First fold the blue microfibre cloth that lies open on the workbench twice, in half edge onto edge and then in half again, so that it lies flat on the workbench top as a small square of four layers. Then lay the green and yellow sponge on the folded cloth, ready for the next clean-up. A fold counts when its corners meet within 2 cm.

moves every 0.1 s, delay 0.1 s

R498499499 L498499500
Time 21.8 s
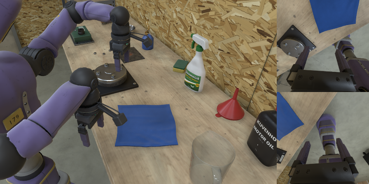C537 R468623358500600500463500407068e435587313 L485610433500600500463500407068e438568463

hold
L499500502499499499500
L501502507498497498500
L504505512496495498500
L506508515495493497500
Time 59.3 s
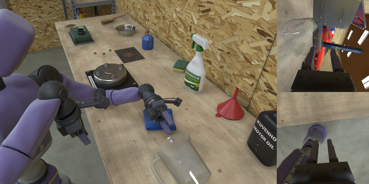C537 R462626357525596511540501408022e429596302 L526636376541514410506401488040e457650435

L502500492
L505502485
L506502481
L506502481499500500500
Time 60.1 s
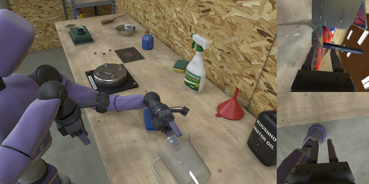C537 R462626357525596511539501408022e429596302 L531638365540513409506401488040e461649426

L498499499
L498499499500500500460
hold
hold
hold
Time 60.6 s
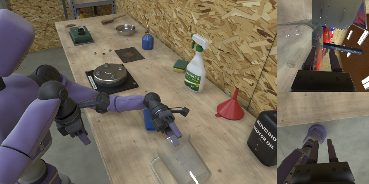C537 R462626357525596511540501408022e429596302 L531638365540513409506401488020e461649425

hold
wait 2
L498498500500500499500
hold
hold
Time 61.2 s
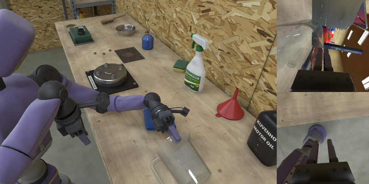C537 R462626357525596511540501408022e429596302 L531638365540513409505401488004e461649426

hold
hold
L496489501
L494478504
L493471506
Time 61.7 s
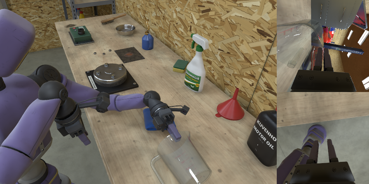C537 R462626357525596511540501408022e429596302 L531634366540513409506401488004e462648427

L493469506
L494474504
L495481502
L497489501
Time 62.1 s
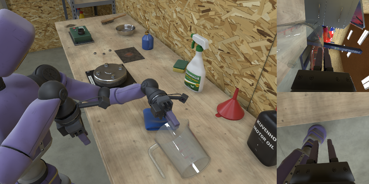C537 R462626357525596511540501408022e429596302 L529623368540513409506401488004e463644430

hold
hold
hold
L495496504509501494500
L492492508518503489500
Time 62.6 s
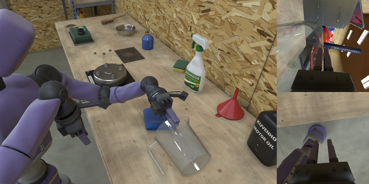C537 R462626357525596511539501408022e429596302 L529623368540514410504401486004e464642431

L491490510522503487500
L492490510522503486500
L492489510522504486500
L492489511522504487500
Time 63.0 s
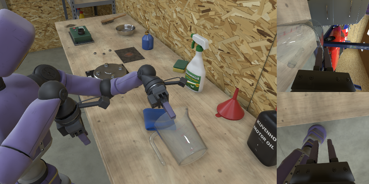C537 R462626357525596511540501408022e429596302 L526619373541536416484412455004e467634435

L492490511522503487500
L492490512523503486500
L492491513523503486500
L493492514522504487500
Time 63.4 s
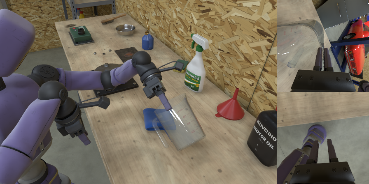C537 R462626357525596511539501408022e429596302 L523615378547554430466439429004e468626438

L493492515522504487500
L492492519523504488500
L489493530524503492500
L487496542525503496500
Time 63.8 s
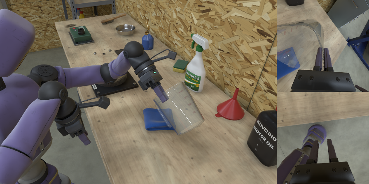C537 R462626357525596511539501408022e429596302 L520612387555566449453474416004e467619442

L487500548526503497500
L487503549527503498500
L488504549527502498500
L489504549527502498500
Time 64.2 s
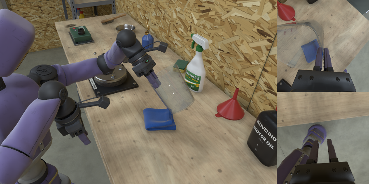C537 R462626357525596511540501408022e429596302 L516613408556579476449511415004e462614450

L489505550527503498500
L490505550526502498500
L491505552524501498500
L492505553522501498500
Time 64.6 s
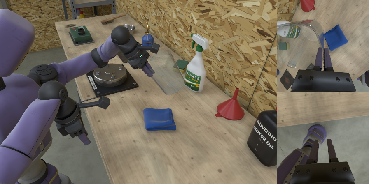C537 R462626357525596511540501408022e429597302 L512615430559581506447544427004e453612460

L493505554521501497500
L494506554520500497500
L496507554519500497500
L498507554518500497500
